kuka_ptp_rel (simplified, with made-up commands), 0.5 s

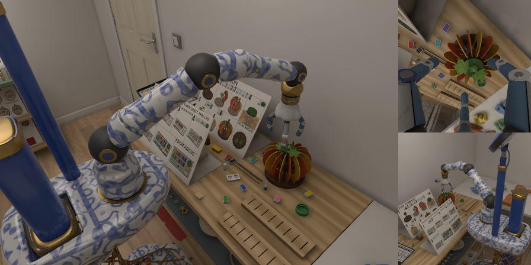R joints 25 52 14 60 -12 69 73, 633 -184 195, 0 0 -100, 10 -100 0, 100, tips 0 -61 147, 49 28 147, -49 29 147. Torso joints 590. Base. Camera -58 -645 821, 45 66 -60, 80 -60 -6

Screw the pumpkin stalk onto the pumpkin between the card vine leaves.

PTP_REL {A1 1.03, A2 -2.48, A3 3.79, A4 4.96, A5 -2.63, A6 -1.82, A7 -16.57}
GRIP(63.7)
SET_thumb({thumb_x 0.0, thumb_y 11.9, thumb_z 0.2})
SET_index({index_x -14.8, index_y -8.4, index_z 0.2})
SET_middle({middle_x 13.8, middle_y -8.1, middle_z 0.2})
